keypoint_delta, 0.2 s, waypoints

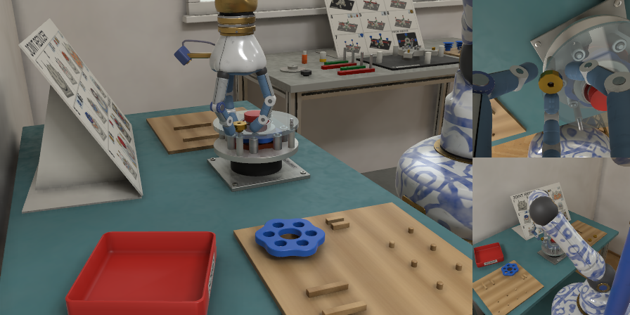R -2 249 812, 0 100 0, 61 0 79, 33, tips 0 -24 146, 22 13 147, -21 13 147. Base. Camera 361, -1 36 93, 100 3 0

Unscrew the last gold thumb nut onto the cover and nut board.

R500500500496500498505501502t500500500i500500500m500501500
